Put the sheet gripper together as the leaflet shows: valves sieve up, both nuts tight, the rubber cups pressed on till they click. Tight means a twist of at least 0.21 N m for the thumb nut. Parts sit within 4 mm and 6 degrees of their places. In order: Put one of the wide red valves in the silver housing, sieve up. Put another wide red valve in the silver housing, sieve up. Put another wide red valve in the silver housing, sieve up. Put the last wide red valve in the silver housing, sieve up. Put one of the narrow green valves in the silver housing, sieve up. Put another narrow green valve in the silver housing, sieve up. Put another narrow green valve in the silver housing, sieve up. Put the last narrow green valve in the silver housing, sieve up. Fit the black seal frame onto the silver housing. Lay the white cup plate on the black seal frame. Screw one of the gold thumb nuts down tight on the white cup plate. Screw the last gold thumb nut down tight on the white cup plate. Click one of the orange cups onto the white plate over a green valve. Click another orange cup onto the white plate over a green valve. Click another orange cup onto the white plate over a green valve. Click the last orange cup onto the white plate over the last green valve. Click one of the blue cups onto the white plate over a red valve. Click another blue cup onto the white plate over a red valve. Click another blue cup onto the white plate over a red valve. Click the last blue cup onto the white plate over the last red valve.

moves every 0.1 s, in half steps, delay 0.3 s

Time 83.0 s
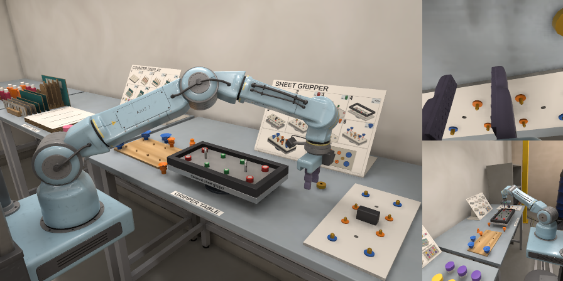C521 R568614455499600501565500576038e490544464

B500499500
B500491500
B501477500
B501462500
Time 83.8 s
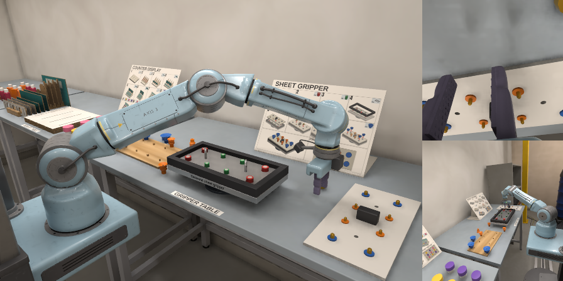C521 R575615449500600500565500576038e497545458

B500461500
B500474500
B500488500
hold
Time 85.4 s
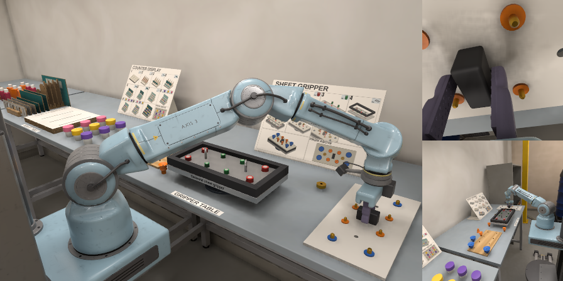C521 R597625429500600500565500576038e520548439

R500500500500500500474
hold
hold
hold
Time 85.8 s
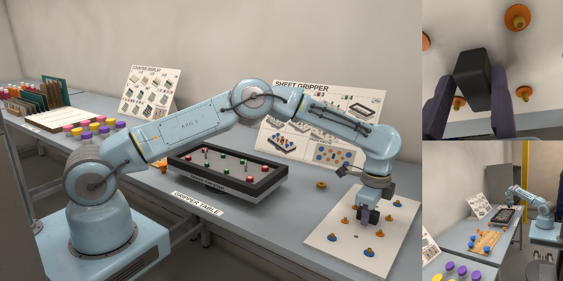C521 R597625429500600500565500576037e520548439

hold
hold
hold
hold
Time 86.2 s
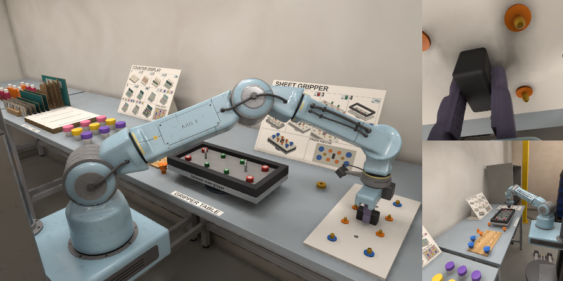C521 R597625429500600500565500576024e520548439

R500472500500496500500
R497442501500492500500
R487410505500482500500
R473398515500474500500
R453404531500464500500
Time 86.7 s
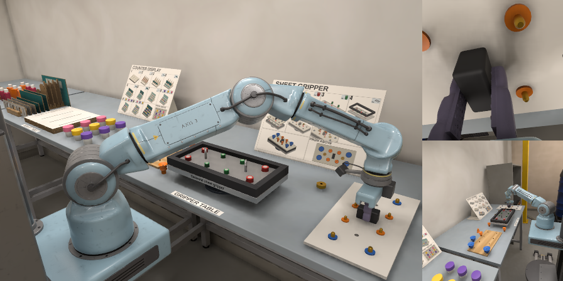C521 R597624429500600500564500577023e520547439

R434420540500456500500
R420444547500456500500
R411460553500458500500
R409474556500462500500
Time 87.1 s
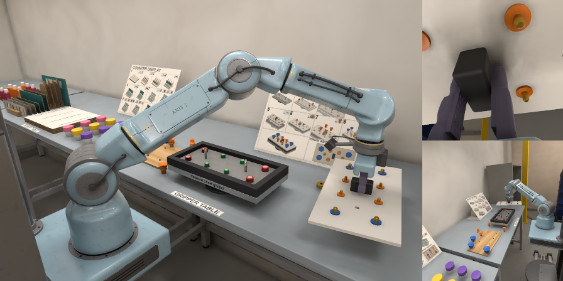C521 R589603433500600500544500590023e513532441

R406482557499464502500
R404488556497462501500
R406490557500462500500
R406490557500462500500e432454514
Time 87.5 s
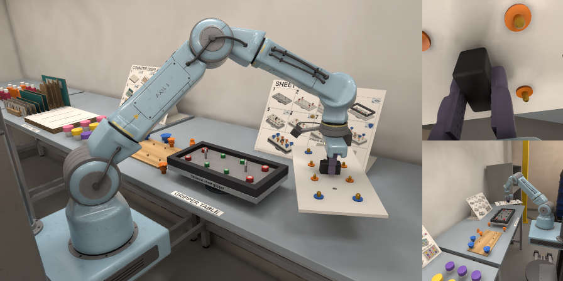C521 R571596445500600501514499599023e498514446

R406490557500462500500
R406492557499462502500
R407492555499462502500
R407492555500462500500
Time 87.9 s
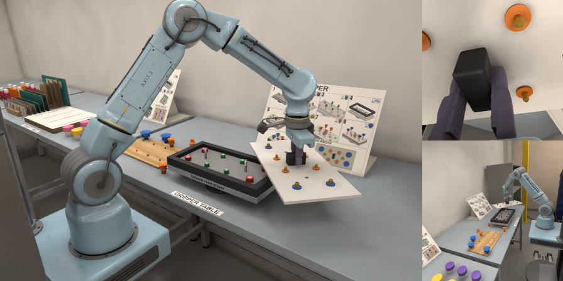C521 R550595457500600500485500599023e483502450

R407490555500464500500
R407492555500468500500
R407494555500472500500
R407496555500470500500
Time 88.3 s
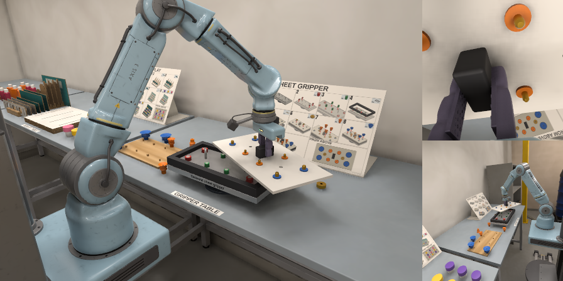C521 R530594470500600500456500590023e469494450

R415500551500466500500
R436506537499466502500
R461508522499470502500
R484504509500482500500
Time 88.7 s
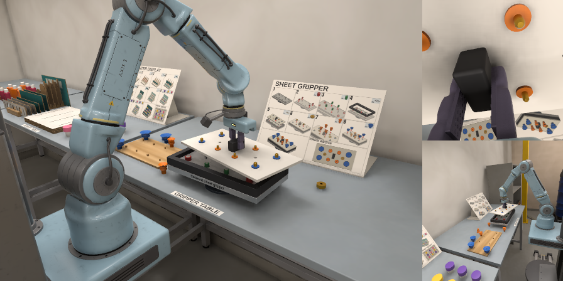C521 R512593481500600500439500579023e458490450

hold
hold
R500496500
R499498504
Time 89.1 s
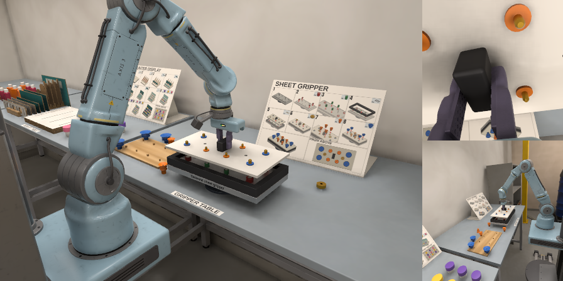C521 R503596486500600500423500564023e455489451

R498502506
R499504504
R500504500
R499504497498500499500
R499506497
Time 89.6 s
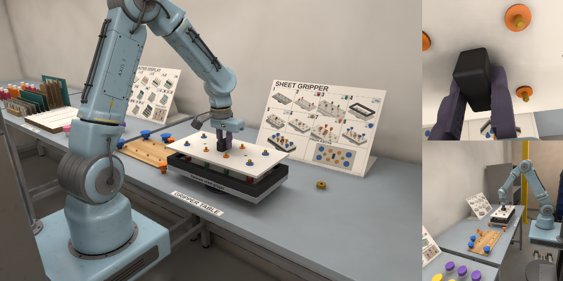C521 R503596487500600500423500564023e455489451

R500506500
R500506500
R500508500
R500508500
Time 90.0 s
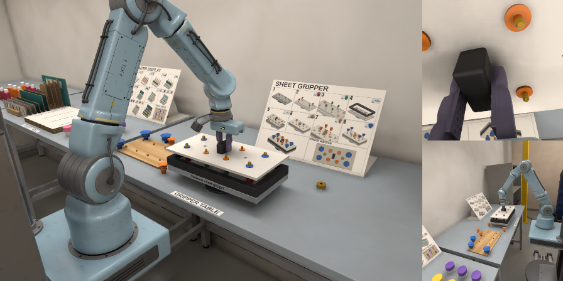C521 R502598487500600500423500564023e456490452

R500506500
R500506500
R500506500
R500508500
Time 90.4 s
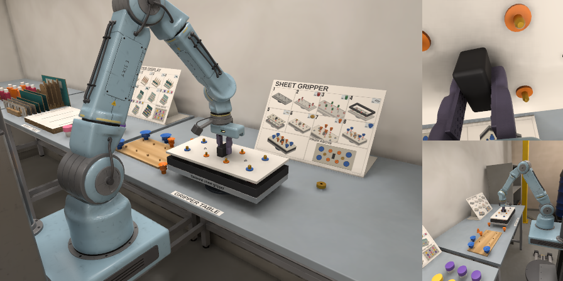C521 R503601487500600500423500564023e457491454

R498506499
R498506499
hold
hold
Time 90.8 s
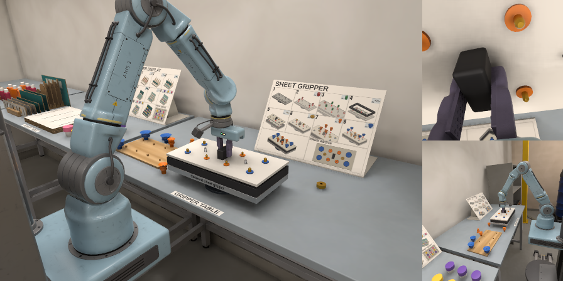C521 R503603487500600500423500564023e458492455

R500496500
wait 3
R500500500500500500511
hold
hold
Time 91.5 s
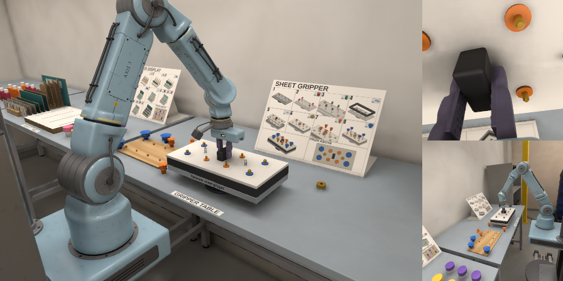C521 R502604487500600500423500564023e458492455

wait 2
R497498501
R496492502
R496470502
R502448501500500500504
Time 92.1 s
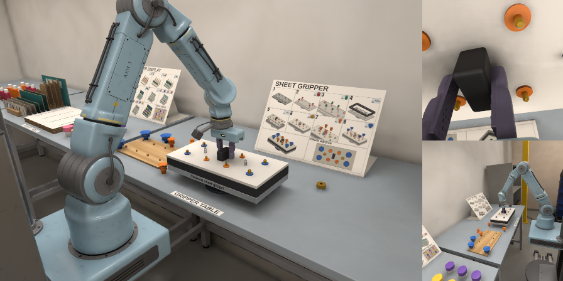C521 R502604487500600500423500564035e458492455

R522430496
R549426492
R578456488
R596494483
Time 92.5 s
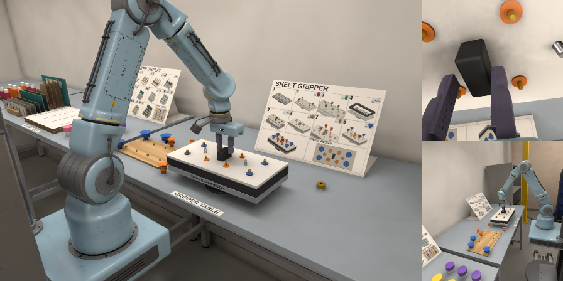C521 R502598488500600500423500564035e455490452

R605522484
R603534483
R599544482
R599548482
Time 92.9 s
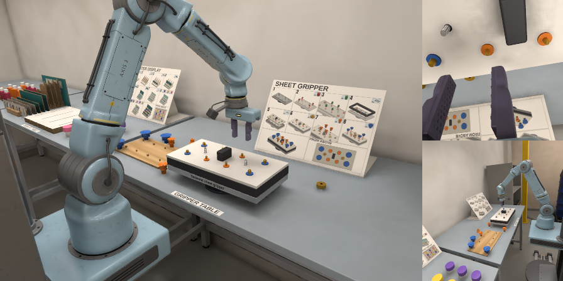C521 R517588485500600500423500564039e460491450

R599548482
R598548484
R597550486
R595552485
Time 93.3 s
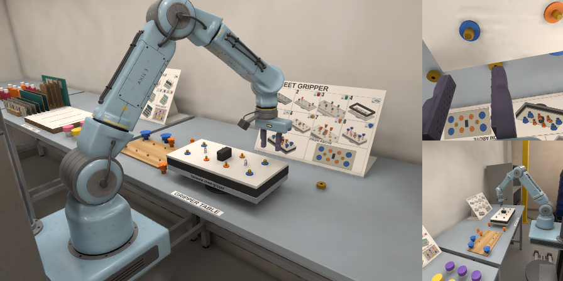C521 R536596481499600500423500564039e477501454

R592560485
R585564485
R562562491
R538552494
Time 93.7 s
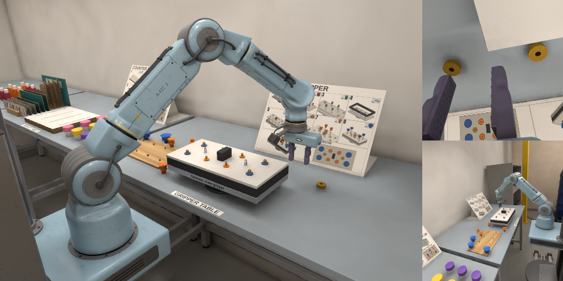C521 R560607477499600500423499564039e494515455

R516530498
hold
hold
R501500503
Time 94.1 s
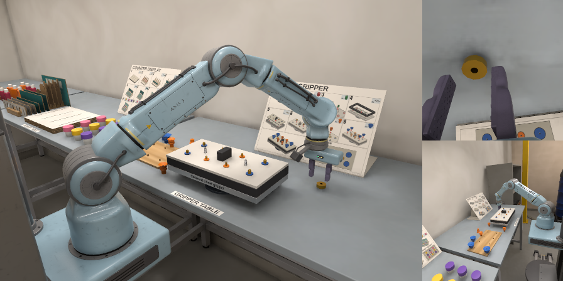C521 R574620475499600500423499564039e506529455

hold
R502502501
R505512503
R507524507
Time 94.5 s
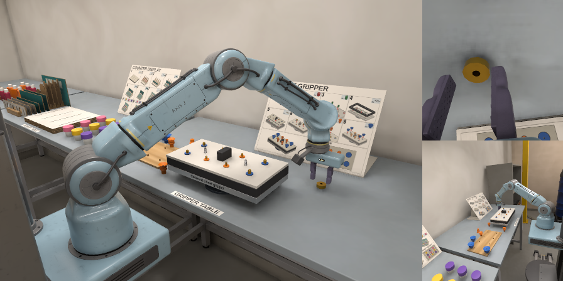C521 R575622475500600500423500564039e506530455

R508530506
R506526502
R506516499
R504506498
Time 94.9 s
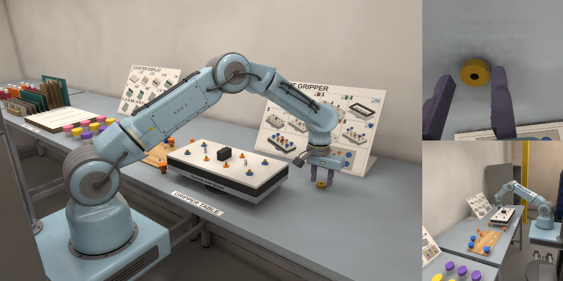C521 R576624476500600500423500564039e508533456

hold
hold
R500500500500500500482
hold
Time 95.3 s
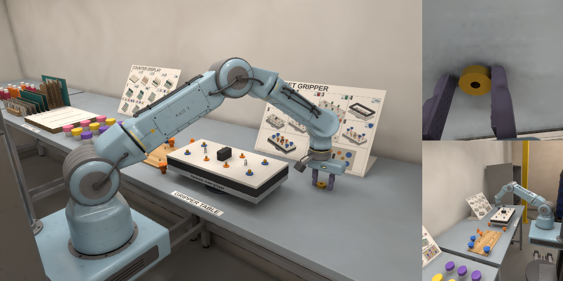C521 R577628475500600500423500564039e509536456

hold
hold
hold
hold
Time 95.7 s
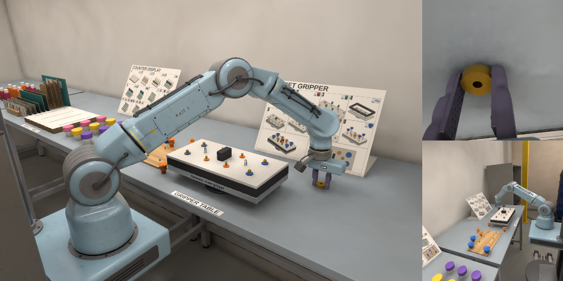C521 R577628475500600500423500564027e509536456

R498500499500500500490
hold
R500500500
hold
hold
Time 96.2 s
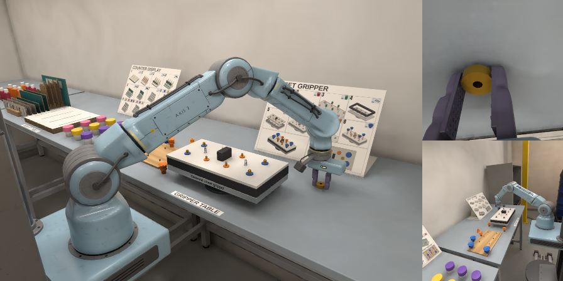C521 R577628475500600500423500564027e509536456

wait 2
R500476500500496500500
R498448499500488500500
R491424499500472500500
R481414497500458500500
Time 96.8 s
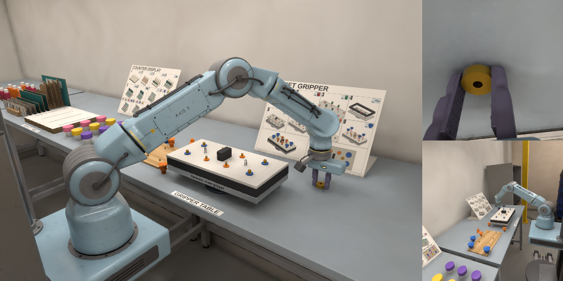C521 R577627475499600500423500564027e509536456

R465416495500446500500
R450428492498436499500
R436444491498428499500
R426456491500424500500
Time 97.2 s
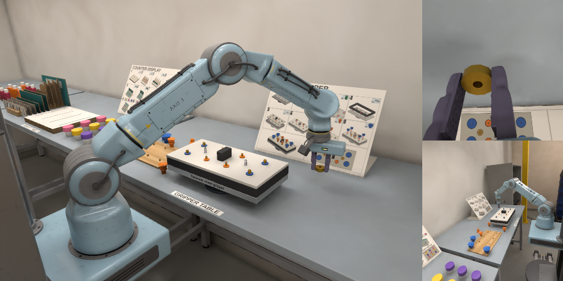C521 R574611475500600500410500543027e505526452

R416468489499422502500e446434469
R408478486499426502500e443438471
R402486487500434500500
R402490487500442500500
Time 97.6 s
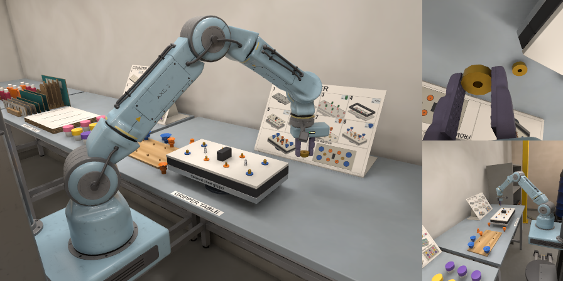C521 R559599473500600500401500490027e495511445

R402492487499444502500
R402494487499440502500
R414500488500434500500
R432506490500430500500
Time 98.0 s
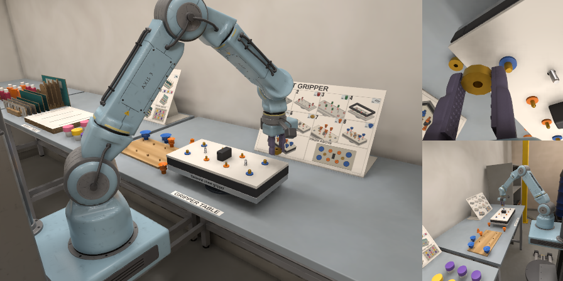C521 R538597471500600500418500443027e482498439

R456514494499442502500
R479518498499462502500
R496512499502482501500
R500504500
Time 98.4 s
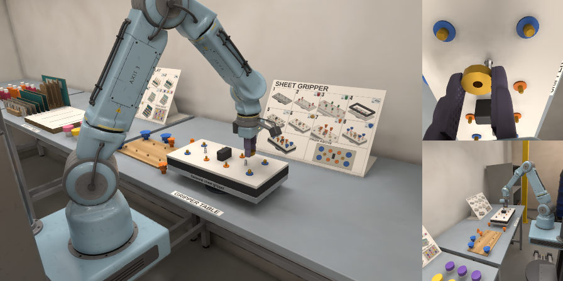C521 R522597468501600500450500414027e472491433

hold
hold
hold
hold
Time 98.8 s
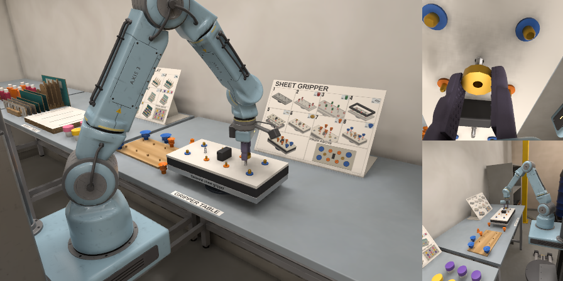C521 R519599468500600500466500406027e473491432

R499502502
R497504505
hold
R499504502
R500508500
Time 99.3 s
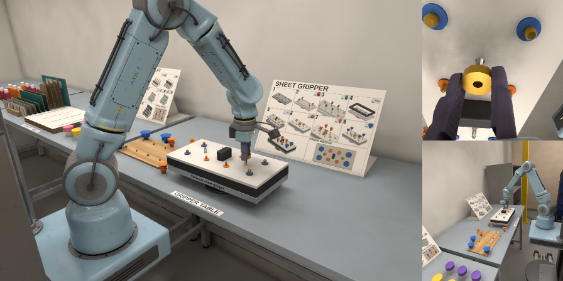C521 R519599468500600500466500406027e473491432

R500514500
R500518500
R499520502500506500500
R496512502500538500500
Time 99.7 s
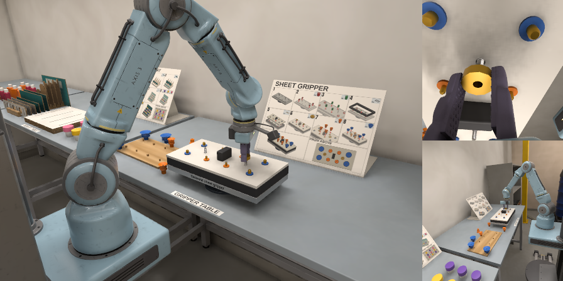C521 R519601469500600500466500406027e474491433

R492504504500566500500
R494502506500552500500
hold
hold
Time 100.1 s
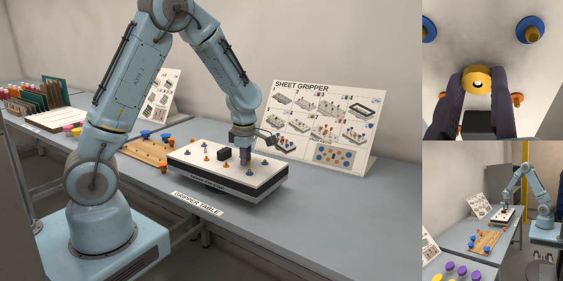C521 R518604469500600500449500414027e475493435

hold
R489504512500500500511
R483504525
R489504538
R509502540
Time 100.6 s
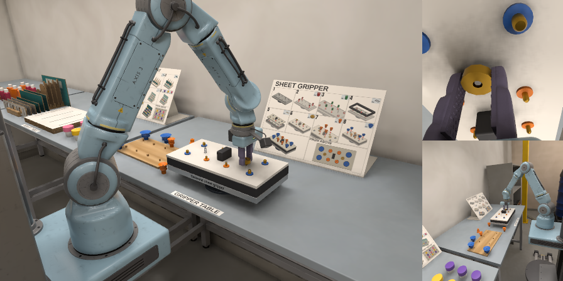C521 R518604469500600500436500423027e474492437

R526500532
R533500520
R535500502
R536500486
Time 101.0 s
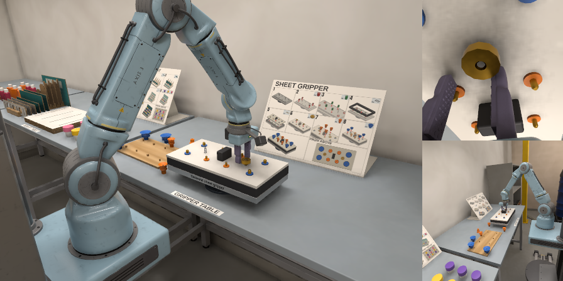C521 R516604475500600499436499423038e474493440

R533500472
R524500465
R507500461
R491500460
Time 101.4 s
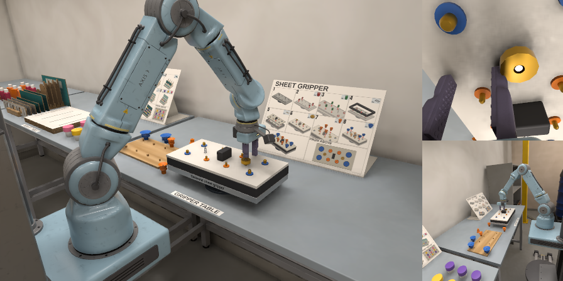C521 R523604478500600500436500423038e478496441

R474500468
R466500479
R461500497
R460500516
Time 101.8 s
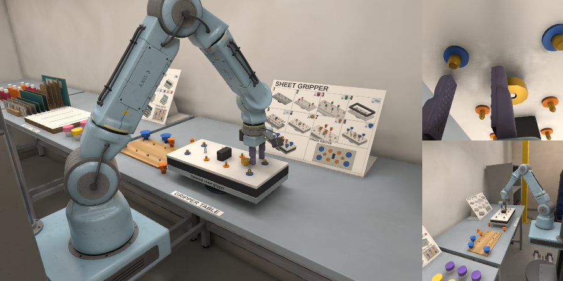C521 R526605471500600500436500424038e478495437

R468500529
R478500533
R493498536
R509498540
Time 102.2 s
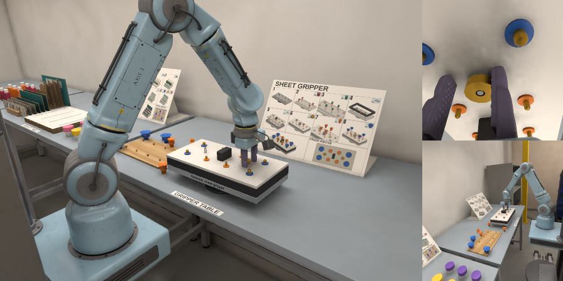C521 R519605468500600499436500424038e475493437

R526498532
R531500519
R535500502
R536500486
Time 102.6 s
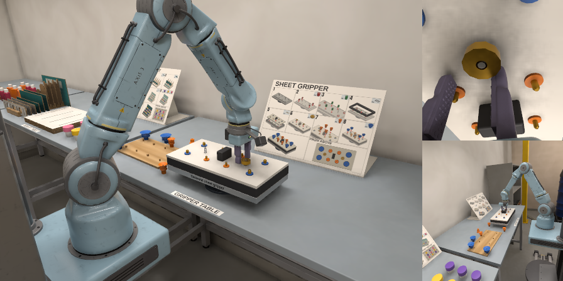C521 R516605476500600499436499423038e474493440

R532500471
R524500465
R508500460
R491500460
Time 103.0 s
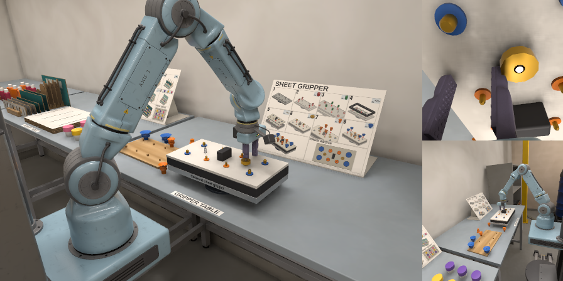C521 R522605478500600500436500423038e478496441

R474500468
R466500479
R461500497
R461500515
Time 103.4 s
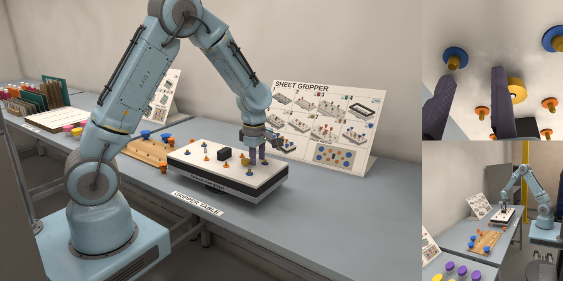C521 R526605470501600500436500423038e479495437

R468500529
R476498535
R493498536
R510498538
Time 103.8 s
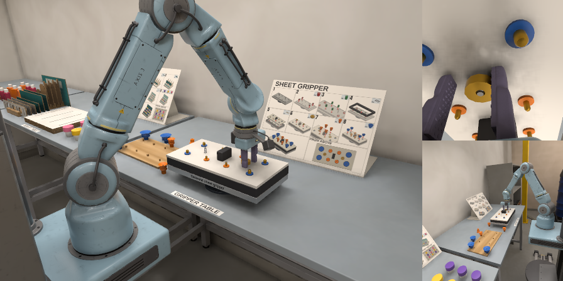C521 R519605468500600499436500424038e475493436

R526500532
R531500519
R535500502
R536500486
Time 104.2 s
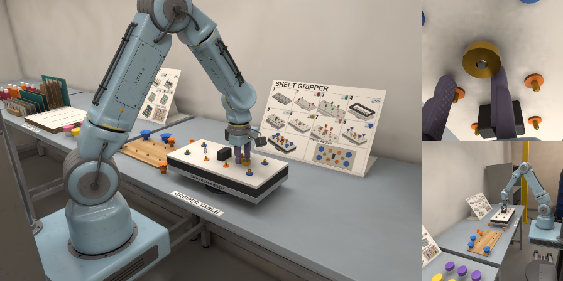C521 R516605475500600499436499423038e474494440

R536500471
R531500465
R512500460e499496487
R492500458
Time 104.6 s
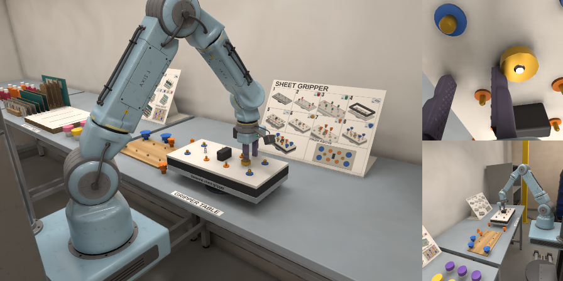C521 R523605477500600500436500423038e478496441

R475500466
R467500478500500500495
R463500497
R464500514
